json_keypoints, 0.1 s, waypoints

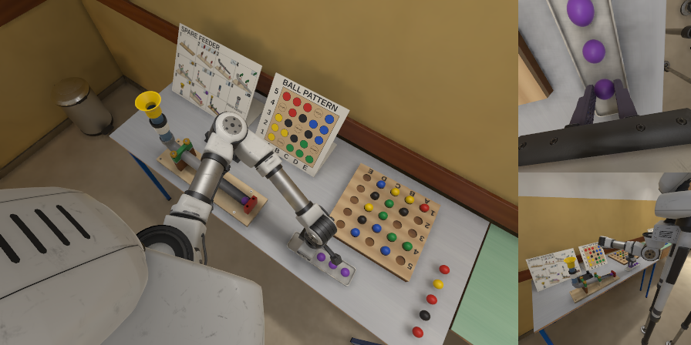R 451 -304 799, 0 0 -100, -93 36 0, 28. Base. Camera 206 -206 1770, 44 13 -89, 27 -96 -1
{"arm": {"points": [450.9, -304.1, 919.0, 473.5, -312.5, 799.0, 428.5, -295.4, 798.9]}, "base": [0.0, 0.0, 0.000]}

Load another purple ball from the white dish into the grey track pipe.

{"arm": {"points": [469.2, -257.2, 959.0, 478.4, -260.9, 839.0, 459.7, -253.8, 839.0]}, "base": [0.1, 0.0, 0.000]}
